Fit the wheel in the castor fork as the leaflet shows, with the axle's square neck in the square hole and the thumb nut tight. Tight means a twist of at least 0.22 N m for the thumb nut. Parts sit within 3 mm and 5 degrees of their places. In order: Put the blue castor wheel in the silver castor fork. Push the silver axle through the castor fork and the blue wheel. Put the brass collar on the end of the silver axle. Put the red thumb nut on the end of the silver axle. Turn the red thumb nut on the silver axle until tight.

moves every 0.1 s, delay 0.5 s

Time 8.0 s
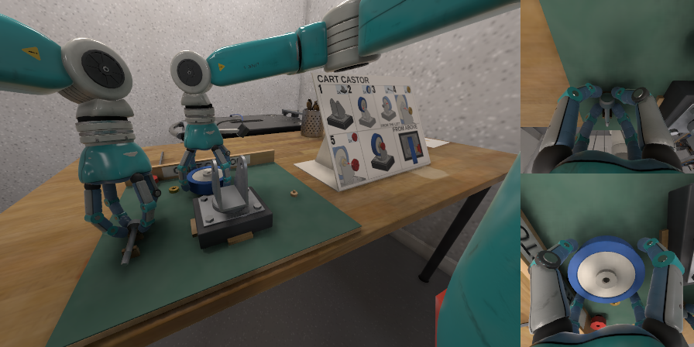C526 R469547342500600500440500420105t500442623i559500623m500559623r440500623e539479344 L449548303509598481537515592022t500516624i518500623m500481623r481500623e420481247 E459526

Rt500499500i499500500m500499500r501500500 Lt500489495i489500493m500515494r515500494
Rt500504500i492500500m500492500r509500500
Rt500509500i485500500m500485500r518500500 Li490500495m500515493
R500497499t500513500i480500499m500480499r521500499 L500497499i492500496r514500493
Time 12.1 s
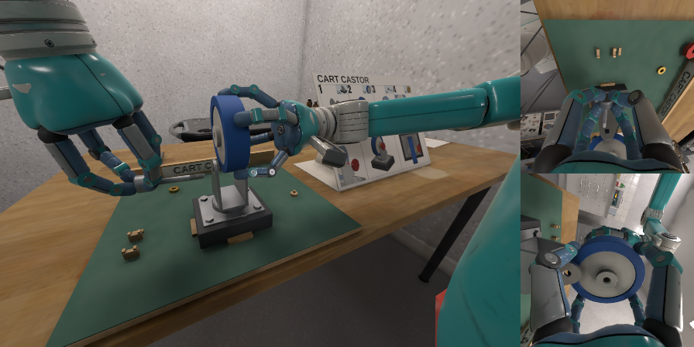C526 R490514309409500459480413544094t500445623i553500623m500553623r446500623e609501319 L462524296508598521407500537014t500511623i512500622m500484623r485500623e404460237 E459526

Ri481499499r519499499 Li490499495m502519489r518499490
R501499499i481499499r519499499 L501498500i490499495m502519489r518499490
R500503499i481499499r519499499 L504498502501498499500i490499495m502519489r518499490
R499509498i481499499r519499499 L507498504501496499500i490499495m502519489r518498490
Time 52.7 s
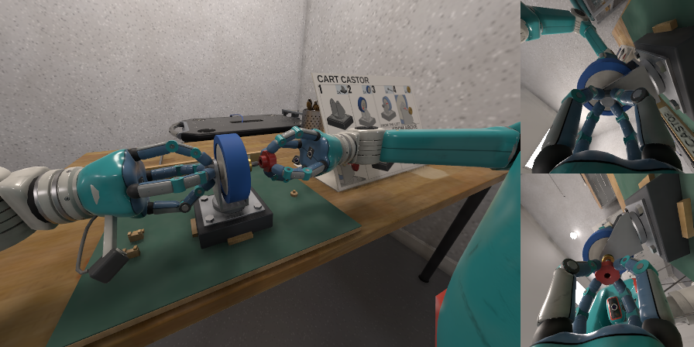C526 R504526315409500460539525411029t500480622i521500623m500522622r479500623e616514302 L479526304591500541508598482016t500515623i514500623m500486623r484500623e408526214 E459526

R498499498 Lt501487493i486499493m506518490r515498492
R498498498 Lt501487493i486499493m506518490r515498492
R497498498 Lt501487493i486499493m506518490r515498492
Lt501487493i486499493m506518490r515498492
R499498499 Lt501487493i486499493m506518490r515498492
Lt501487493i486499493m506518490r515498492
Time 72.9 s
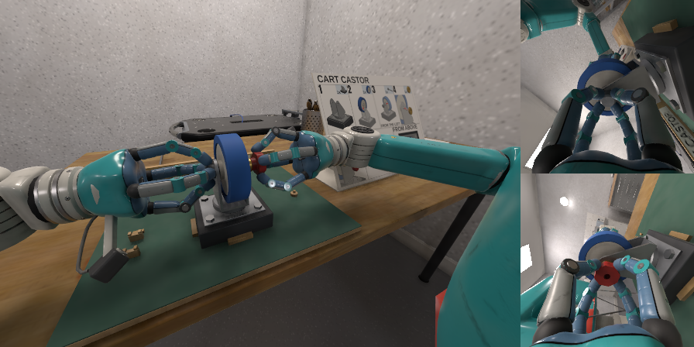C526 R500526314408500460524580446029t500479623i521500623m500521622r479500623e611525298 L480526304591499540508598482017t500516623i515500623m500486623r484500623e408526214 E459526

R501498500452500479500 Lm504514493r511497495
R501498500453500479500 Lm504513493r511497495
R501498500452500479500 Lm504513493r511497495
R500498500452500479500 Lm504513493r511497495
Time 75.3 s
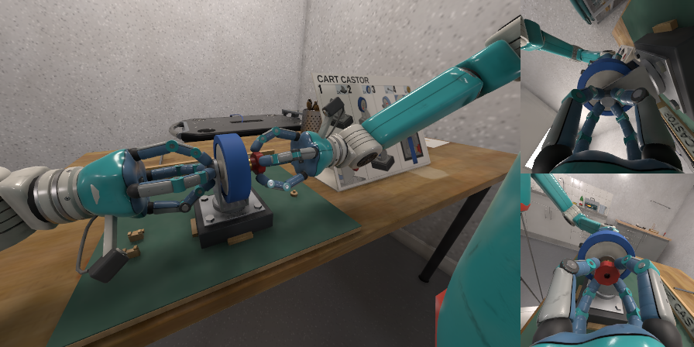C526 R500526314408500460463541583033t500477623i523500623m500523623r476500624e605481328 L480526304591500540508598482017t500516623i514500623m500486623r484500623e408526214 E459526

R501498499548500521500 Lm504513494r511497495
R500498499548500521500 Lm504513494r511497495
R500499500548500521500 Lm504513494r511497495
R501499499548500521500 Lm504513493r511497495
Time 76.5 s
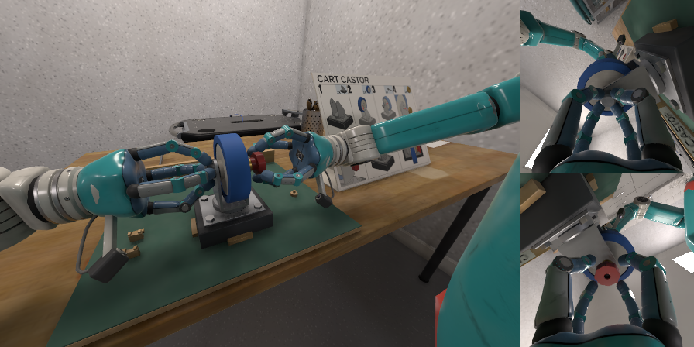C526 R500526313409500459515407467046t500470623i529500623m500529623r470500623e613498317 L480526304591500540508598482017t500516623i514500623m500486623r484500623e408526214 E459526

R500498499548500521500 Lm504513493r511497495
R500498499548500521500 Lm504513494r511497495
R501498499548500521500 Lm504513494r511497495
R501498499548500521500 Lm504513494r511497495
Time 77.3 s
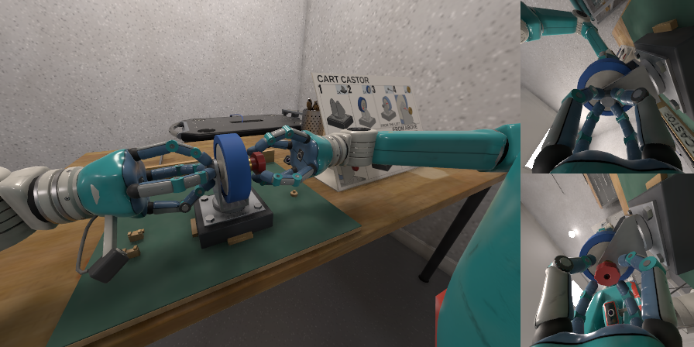C526 R499526313408500460537539416046t500470623i529500623m500529623r470500623e613517304 L480526304591500540508598482017t500516623i514500623m500486623r484500623e408526214 E459526

R500498499548500521500t500504500i496500500m500496500r503500500 Lm504513494r511497495
R501498499548499521500m500495500r504500500 Lt500490495m504513494r511497495
R500498500545499520500t500505500i496500500r504500500 Lm504513494r511497495
R500498500528500513500t500505500i496500500m500495500r504500500 Lm504513493r511497495
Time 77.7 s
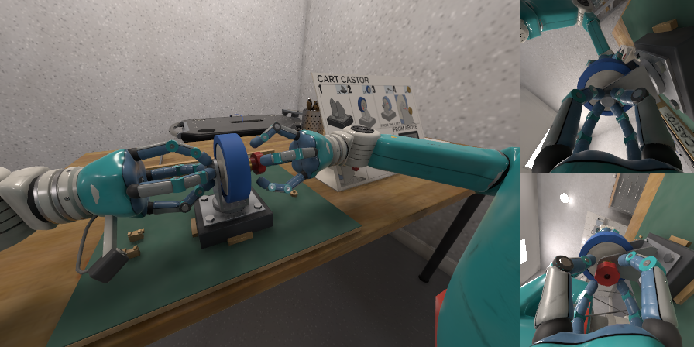C526 R499526314408501460515593467046t500470623i529500623m500529623r470500623e610527296 L480526304591500540508598482017t500516623i514500623m500486623r484500623e408526214 E459526

Rt500504500i496500500m500495500r504500500 Lm504513493r511497495
Rt500505500i496500500m500495500r504500500 Lm504513493r511497495
Rt500499500i496500500m500499500r504500500 Lm504513493r511497495
R500499500497500498500t500499500i498500500r499500500 Lm504513494r511497495
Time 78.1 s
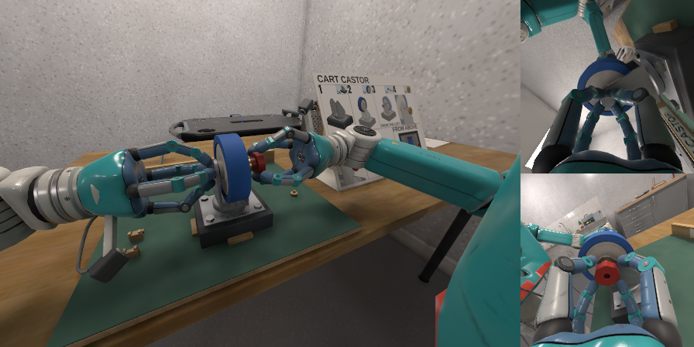C526 R500526313408500460484591538041t500473623i527500623m500527623r472500623e604536289 L480526304591500540508598482017t500516623i514500623m500486623r484500623e408526214 E459526

R500499499480500491500t500507497i491500497m500489496r509500497 Lm504513494r511497495
R500498499462500484500t500515494i483500492m500481491r518500492 Lm504513494r511497495
R500498499454500480500t500519491i477500487m500475486r524500487 Lm504513493r511497495
R501498500453500479500r523500488 Lm504513493r511497495
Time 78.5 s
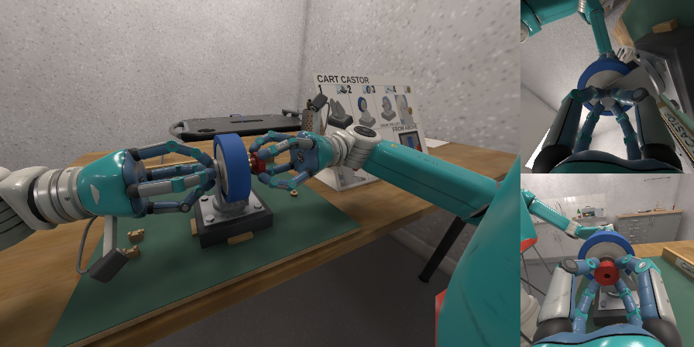C526 R499526313408500460474577559033t500477623i523500623m500523624r476500623e601538286 L480526304591500540508598482017t500516623i514500623m500486623r484500623e408526214 E459526

R501498500453500479500m500476487e515478517 Lm504513493r511497495
R501498500453500479500 Lm504513493r511497495
R501498500452500479500 Lm504513494r511497495
R501498500453501479500 Lm504513494r511497495
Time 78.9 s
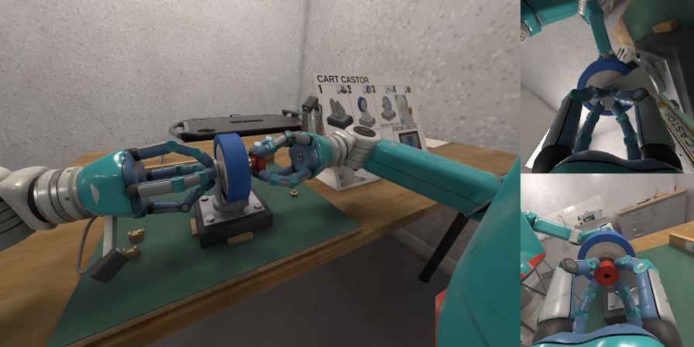C526 R499526313408500460485593534030t500478623i521500623m500521623r478500623e604536289 L480526304591500540508598482017t500516623i514500623m500486623r484500623e408526214 E459526

R501498500453501480500 Lm504513494r511497495
R501498500453500480500 Lm504513493r511497495
R501498500453500479500 Lm504513493r511497495
R500498500453500479500 Lm504513493r511497495
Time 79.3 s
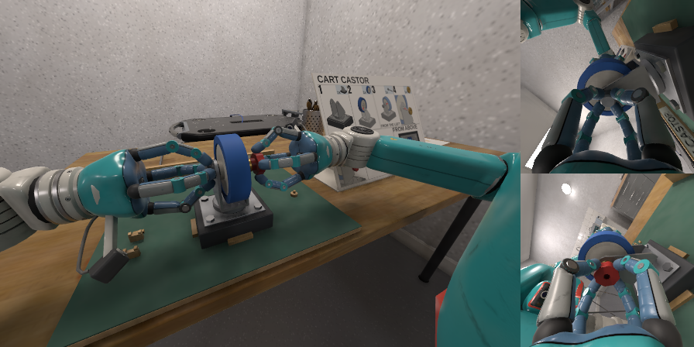C526 R499526313409501459516592464029t500479623i521500622m500521623r478500622e609527296 L480526304591500540508598482017t500516623i514500623m500486623r484500623e408526214 E459526

R500498500452500479500 Lm504513493r511497495
R501498500453500479500 Lm504513493r511497495
R500498500453500479500 Lm504513494r511497495
R500498500453500479500 Lm504513494r511497495
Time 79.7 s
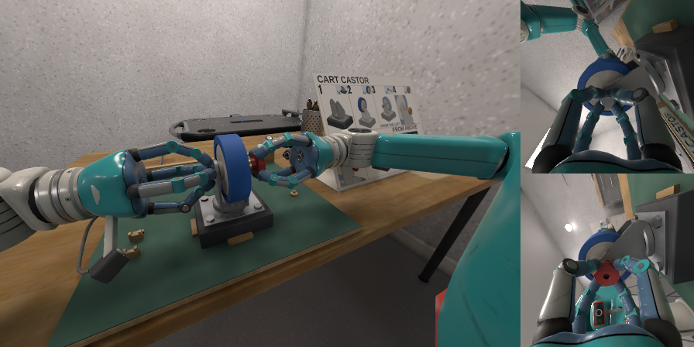C526 R499527313409500460538537415029t500478623i521500622m500521623r478500622e613518303 L480526304591499541508598482017t500516623i514500623m500486623r484500623e408526214 E459526

R501498500453500479500 Lm504513494r511497495
R500498500453500479500 Lm504513493r511497495
R500498500453500479500 Lm504513493r511497495
R500498500453501480500 Lm504513493r511497495
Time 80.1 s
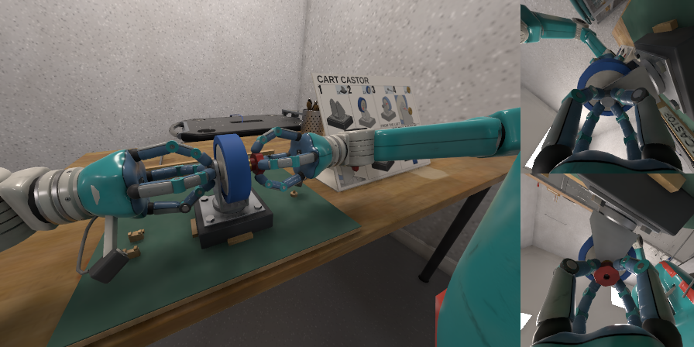C526 R499527313409500459537461416029t500478623i521500622m500521623r478500622e614508311 L480526304591500541508598482017t500516623i514500623m500486623r484500623e408526214 E459526

R500498500453501479500 Lm504513493r511497495
R501499500453500479500 Lm504513493r511497495
R500499500453500480500 Lm504513494r511497495
R500499500454500480500 Lm504513494r511497495
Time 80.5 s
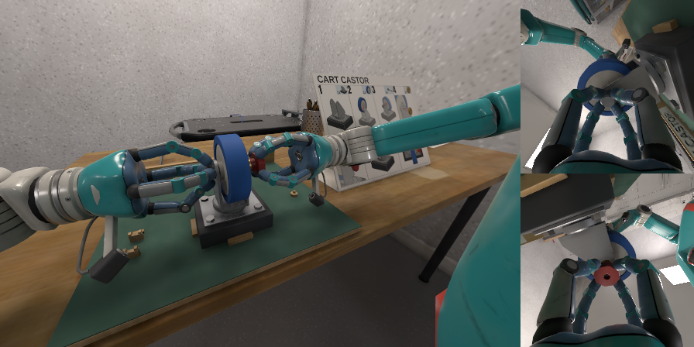C526 R499526313409500459515407466029t500479623i521500622m500521622r478500622e613499317 L480526304591500541508598482017t500516623i514500623m500486623r484500623e408526214 E459526

R500499500458500482500 Lm504513493r511497495
R500499500463500484500 Lm504513493r511497495
R501499500467500485500 Li489500495m504514493r512497494
R500499500469500486500 Lt501489494i488500494m505516492r514497493
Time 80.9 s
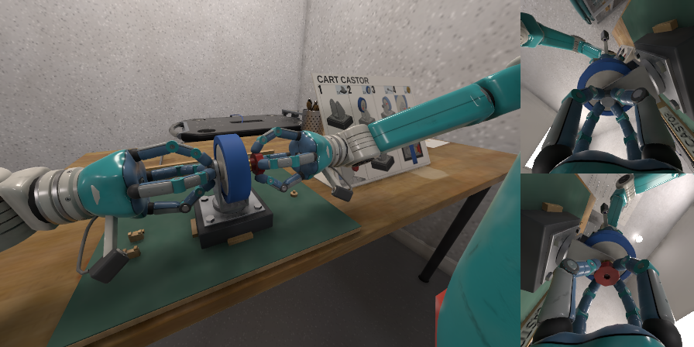C526 R499526313408500460484408536029t500479623i521500622m500521623r478500622e611491322 L480526304591500541508598482017t500516623i514500623m500486623r484500623e408526214 E459526

R500499500472500488500 Lt501487494i486500493m505517491r516497492
R501499500475500490500 Lm505518491r517497492
R500499500479500491500 Lm505518491r517497492
R500499500482500492500 Lt501487493m505518490r517497491
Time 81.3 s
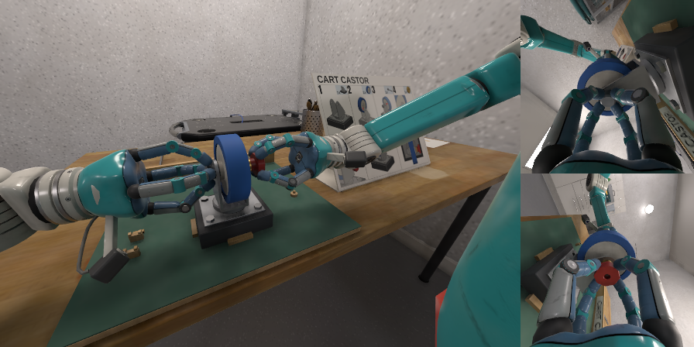C526 R499526313408499460465454582029t500479623i521500622m500521623r478500622e608487325 L480526304591500541508598482017t500516623i514500623m500486623r484500623e408526214 E459526

R500499500488500495500m500477488 Lm505518490r517497491
Lm505518490r517497491
Ri477500488 Lm505518491r517497492
Lm505518490r517497491
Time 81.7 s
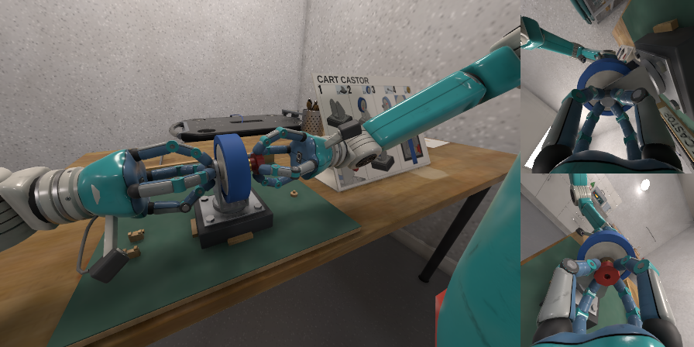C526 R499526313408499460460497592029t500478623i521500622m500521623r478500622e606484327 L480526304591499541509598482016t500515623i514500623m500486623r484500623e408526214 E459526

R500498498m500477488 Lm505518490r517497491
R500498498498500499500 Lm505518490r517497491
R500498499491500496500 Lm505518490r517497491
R500498499483500493500 Lm505518490r517497491
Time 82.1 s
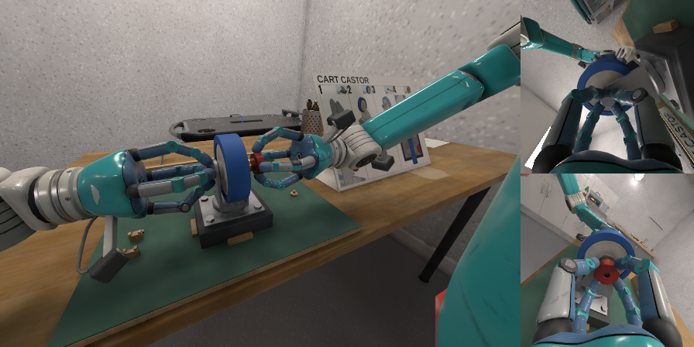C526 R499526313408500460461515591031t500476623i522500622m500520622r480500622e606483327 L480526304591500541509598482016t500515623i514500623m500485623r484500623e408526214 E459526

R500498499480500491500 Lm505518490r517497491
R500498498480500492500t500515493m500478487r522500488 Lm505518490r517497491
R500499498487500495500 Lm505518490r517497491
Rt500518492r523500488 Lm505518490r517497491
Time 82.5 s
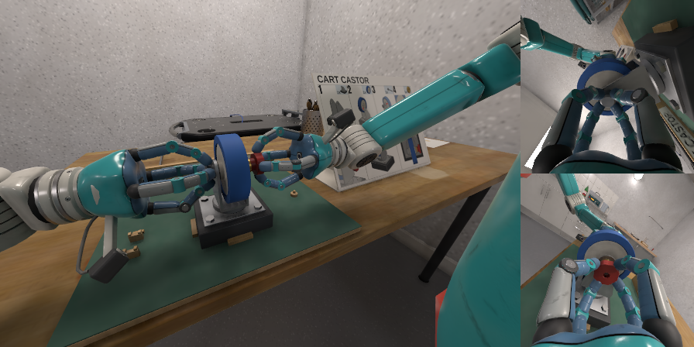C526 R499526313408500460461517590029t500477623i521500622m500520622r480500621e606483327 L480526304591500540509598482016t500515623i514500623m500485623r484500623e408526214 E459526

R499498499t500519491 Lm505518490r517497491
Rm500479488 Lm505518490r517497491
Rt500519491i479500490m500480489r519500491 Lm505518490r517497491
R498498498500500500500t500511494i486500493m500485493r514500494 Lm505518490r517497491
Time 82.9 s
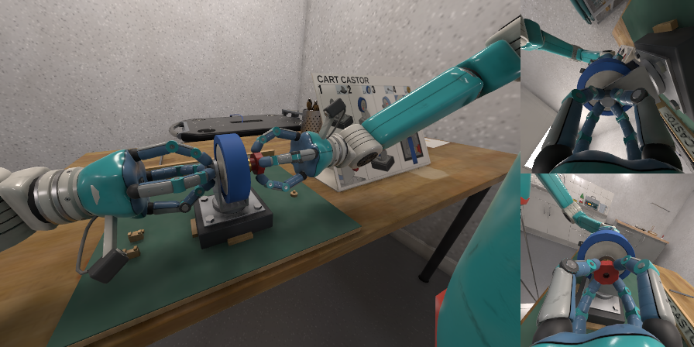C526 R500526313408500460464544582031t500477623i522500622m500521623r478500622e605481328 L480526304591500541509598482016t500515623i514500623m500485623r484500623e408526214 E459526

R498498498502500501500t500499498i500500499m500501499r500500499 Lm505518490r517496491
R498498499503500501500t500489500i513500502m500513501r488500502 Li486499493m505518490r517496491
R498498499503500502500t500490500i514500501m500515501r487500502 Li486499493m505518490r517496491
R499498498503500502500t500491501i514500501m500514501r487500502 L501498500503500501500i486499493m505518490r516496491
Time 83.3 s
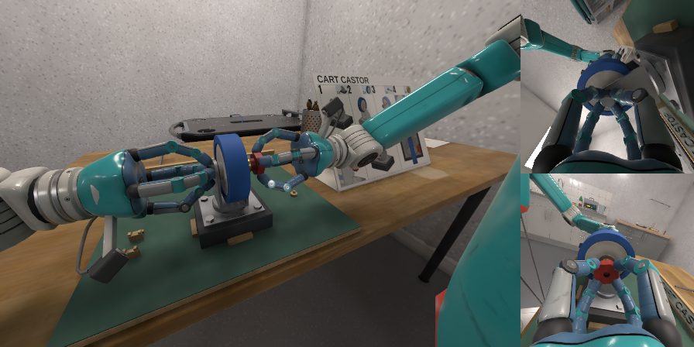C526 R500526314408500460465548581030t500477623i521500622m500520622r478500621e605481328 L479526304591500541509598482016t500515623i514500623m500485623r484500623e408526214 E459526

R501498499503500501500i506500500m500507500r494500500 L501498500505500502500i486499493m505518490r516496491
R504498501m500502500 L501498499506500503500i487499493m505518490r516496491
R509498503i499500500r499500500 L501498499507500503500i486499493m505518490r516496491
R517499506 L501498499506500503500i486499493m505518490r516496491
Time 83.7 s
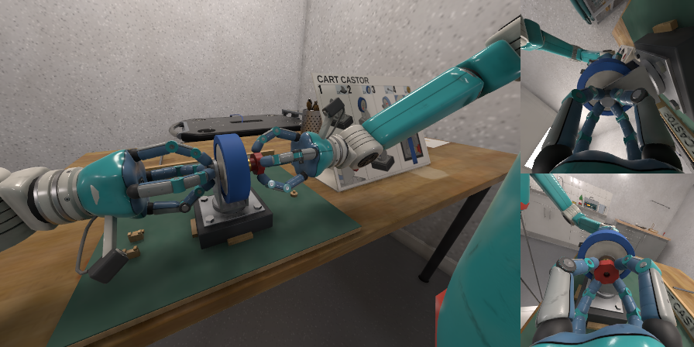C526 R499526314408500460465545582036t500474622i524500622m500523622r477500621e605481328 L479526304591500540509598482016t500515623i514500623m500486623r484500623e408526214 E459526

R523497508 L501498499505500502500t500491495i490499495m503514493r512497494
R526488502 Lt500497498i496500498m501505498r504499498
R525479495 Lt500501500i501500500m500499500r499500500
R519478491 Lt500502500i502500500m500498500r498500500
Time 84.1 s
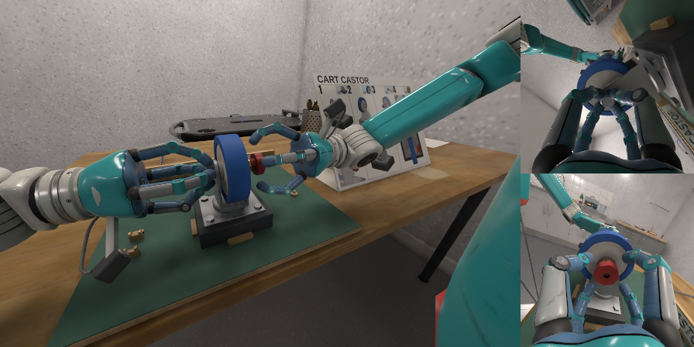C526 R500526314408500460464541584057t500465623i536500623m500535623r466500623e605481328 L480526304591500540506599488016t500515623i514500623m500486623r484500623e409527214 E459526

R513482492 Lt500503500i503500500m500497500r497500500
R506489495 L499498499t500504500i504500500m500496500r497500500
R502495498500499501500 L495498498t500509500i510500500m500489500r490500500
L490498496m500491499r492500500
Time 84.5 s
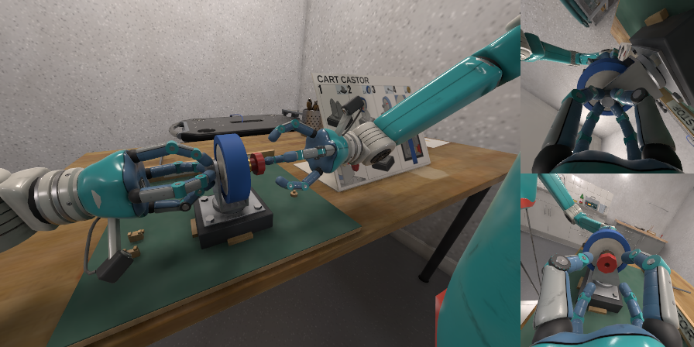C526 R509524316408500460464542584056t500465623i535500623m500535623r465500623e609474325 L480526304591499540503600495017t500516623i514500623m500485623r484500623e409527213 E459526

L485499493i507500500r495500500e494502490
L478499489m500497500e491502486
L473499487e488501484
L476498489
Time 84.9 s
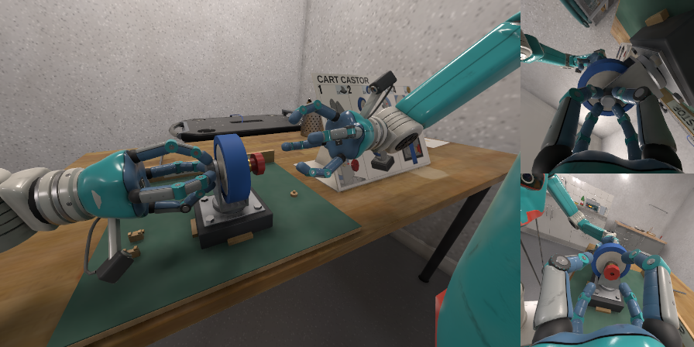C526 R514517313408500461464541584056t500465623i535500623m500535623r465500623e611464322 L480526304592499540503600495024t500519623i517500623m500482624r480500623e409527213 E459526

L482498492
L491498496
hold
hold
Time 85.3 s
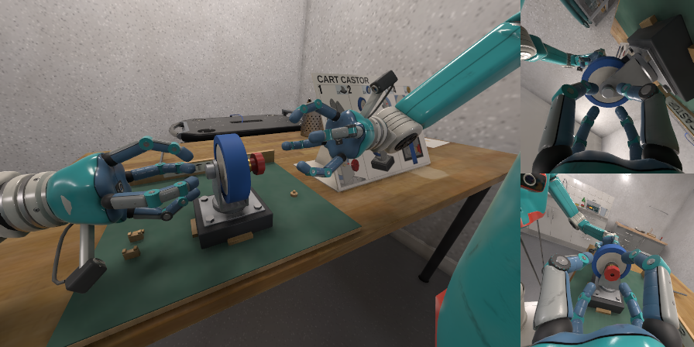C526 R515517313408500460463541583056t500465623i535500623m500535623r465500623e611464322 L473526301591499540503600495039t500527623i526500623m500474623r474500623e406528209 E459526

hold
hold
hold
hold
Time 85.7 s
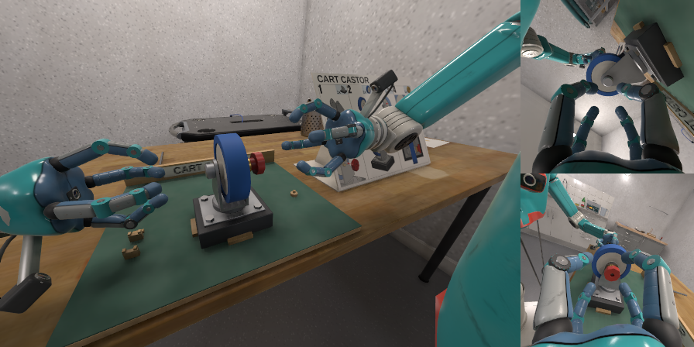C526 R515517313408500460463541583056t500465623i535500623m500535623r465500623e611464322 L465526297591499540503600495040t500527623i526500623m500473623r474500623e402527205 E459526

hold
hold
hold
hold
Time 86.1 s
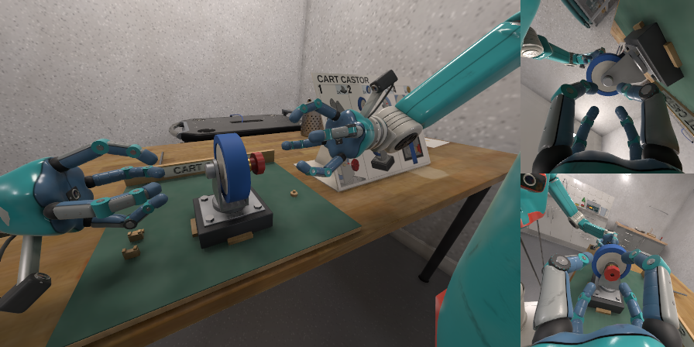C526 R515517313408500460463541583056t500465623i535500623m500535623r465500623e611464322 L465526298591499540503600495040t500527623i526500623m500473623r474500623e402527205 E459526

hold
hold
hold
L500499499
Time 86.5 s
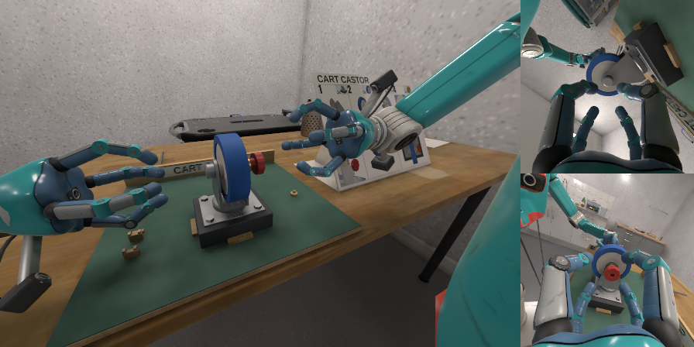C526 R515517313408500460463541583056t500465623i535500623m500535623r465500623e611464322 L465526298591499540503600495040t500527623i526500623m500473623r474500623e402527205 E459526

hold
hold
hold
hold
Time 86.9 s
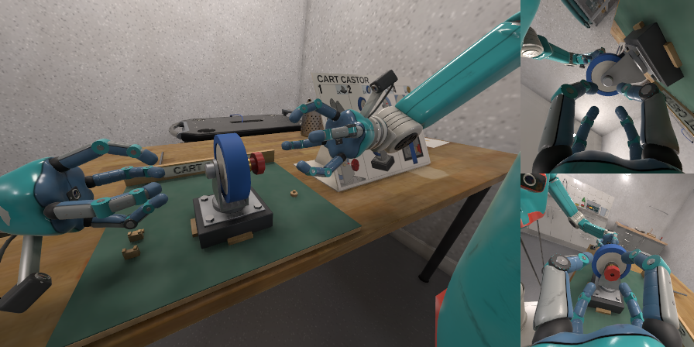C526 R515517313408500460463541583056t500465623i535500623m500535623r465500623e611464322 L465526298591499540503600495040t500527623i526500623m500473623r474500623e402527205 E459526

done
